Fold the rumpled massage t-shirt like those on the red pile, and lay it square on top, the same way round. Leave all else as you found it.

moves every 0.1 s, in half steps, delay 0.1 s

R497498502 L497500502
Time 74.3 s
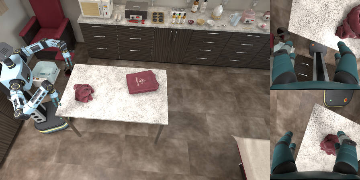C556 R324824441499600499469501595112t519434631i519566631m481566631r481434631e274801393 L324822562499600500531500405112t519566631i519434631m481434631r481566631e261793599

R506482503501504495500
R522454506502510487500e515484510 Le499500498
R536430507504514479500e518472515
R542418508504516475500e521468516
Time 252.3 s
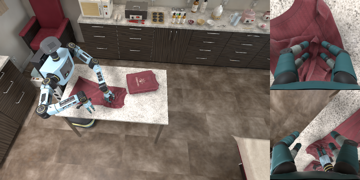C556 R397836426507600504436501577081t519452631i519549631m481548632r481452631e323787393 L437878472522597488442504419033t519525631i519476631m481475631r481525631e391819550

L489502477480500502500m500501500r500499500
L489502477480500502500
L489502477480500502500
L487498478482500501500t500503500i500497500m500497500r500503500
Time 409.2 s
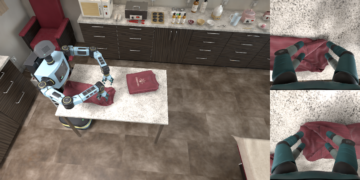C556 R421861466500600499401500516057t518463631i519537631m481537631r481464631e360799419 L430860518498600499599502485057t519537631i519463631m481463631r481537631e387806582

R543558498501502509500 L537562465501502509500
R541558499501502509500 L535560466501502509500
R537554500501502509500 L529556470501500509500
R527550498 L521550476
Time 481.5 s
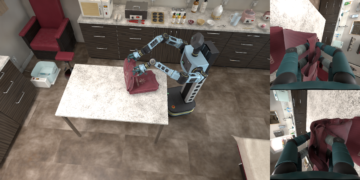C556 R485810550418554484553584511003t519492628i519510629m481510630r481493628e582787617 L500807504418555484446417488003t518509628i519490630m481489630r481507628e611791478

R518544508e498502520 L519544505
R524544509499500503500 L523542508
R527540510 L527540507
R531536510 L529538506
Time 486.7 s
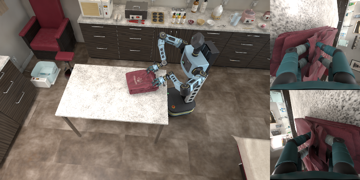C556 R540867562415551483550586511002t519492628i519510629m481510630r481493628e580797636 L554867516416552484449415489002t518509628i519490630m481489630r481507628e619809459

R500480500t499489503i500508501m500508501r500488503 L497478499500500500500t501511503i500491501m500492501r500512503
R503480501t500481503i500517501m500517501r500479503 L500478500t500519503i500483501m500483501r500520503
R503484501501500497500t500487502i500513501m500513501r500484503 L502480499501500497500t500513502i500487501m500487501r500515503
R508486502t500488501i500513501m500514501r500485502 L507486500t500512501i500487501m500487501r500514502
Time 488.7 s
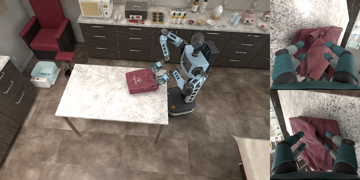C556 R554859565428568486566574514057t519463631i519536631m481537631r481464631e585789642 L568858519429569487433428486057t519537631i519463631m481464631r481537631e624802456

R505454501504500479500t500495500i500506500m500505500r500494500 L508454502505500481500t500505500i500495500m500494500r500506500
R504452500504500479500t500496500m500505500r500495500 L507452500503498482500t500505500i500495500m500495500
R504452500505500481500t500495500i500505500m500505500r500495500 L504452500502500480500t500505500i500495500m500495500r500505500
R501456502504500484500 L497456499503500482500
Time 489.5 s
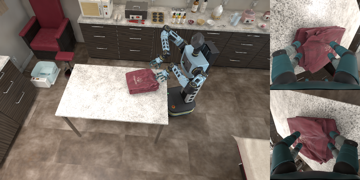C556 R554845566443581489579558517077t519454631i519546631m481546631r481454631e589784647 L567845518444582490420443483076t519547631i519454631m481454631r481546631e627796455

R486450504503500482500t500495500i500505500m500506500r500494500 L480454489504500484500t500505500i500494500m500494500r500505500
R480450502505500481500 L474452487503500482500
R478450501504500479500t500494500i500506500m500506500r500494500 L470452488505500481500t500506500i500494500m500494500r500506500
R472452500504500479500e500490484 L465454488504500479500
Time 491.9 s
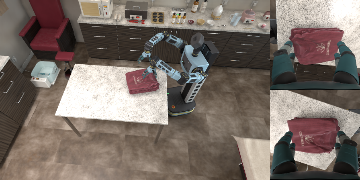C556 R528823563485599498597515521112t519434631i519566631m481566631r481434631e584784622 L539822510486599498403486479112t519566631i519434631m481434631r481566631e612790478

hold
hold
hold
hold
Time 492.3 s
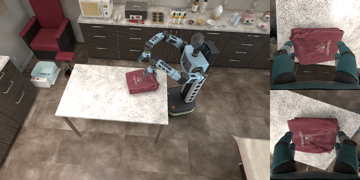C556 R528823563485599498597516521112t519434631i519566631m481566631r481434631e584784622 L539822510486599498403486479112t519566631i519434631m481434631r481566631e612790478

hold
hold
hold
hold
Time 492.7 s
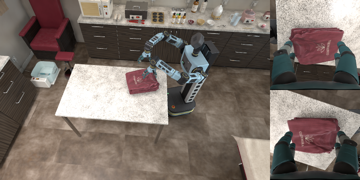C556 R528823563485599498597515521112t519434631i519566631m481566631r481434631e584784622 L539822510486599498403486479112t519566631i519434631m481434631r481566631e612790478

done
